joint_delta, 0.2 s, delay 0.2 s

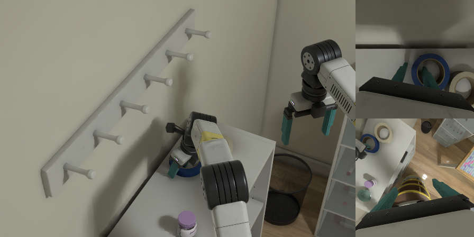R joints -10 6 0 74 -9 101 9, 494 -156 302, 0 0 -100, 0 -100 0, 110. L joints -14 34 -6 84 -24 50 52, 727 136 19, 29 18 -94, 52 -86 0, 46. Camera -504 525 1427, 70 -22 -68, -30 -95 0

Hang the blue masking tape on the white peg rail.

L500501500498500502499460
